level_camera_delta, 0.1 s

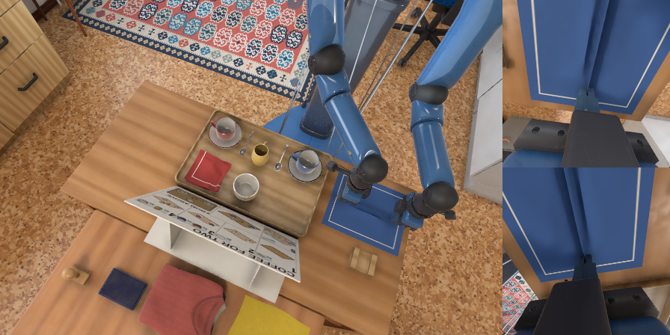R 362 913 322, 0 100 0, -40 0 -91, 2. L 525 912 251, 0 100 -1, 40 0 92, 2. Base. Camera 926, 6 91 42, 100 -7 0

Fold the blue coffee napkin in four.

R499489500500500500498 L500490500500500500498 B500500500
